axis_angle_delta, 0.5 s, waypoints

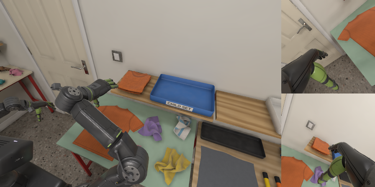R 433 -134 487, 41 5 -91, 91 -11 40, 96, tips 15 -12 123, 21 106 124, 4 106 125, -13 107 122, -28 104 102. L 374 355 186, 0 0 -100, -100 0 0, 96, tips 15 12 123, 21 -106 124, 4 -106 125, -13 -107 122, -28 -104 102. Base. Camera 54 -475 923, 69 28 -67, 38 -93 0

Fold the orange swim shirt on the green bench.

right position: -0.7 8.8 -4.4; rotation: 0.85 0.47 0.25 29.9
left position: 0.0 0.0 0.0; rotation: 0.99 -0.04 -0.10 0.1
base: 0.0 0.0 0.0
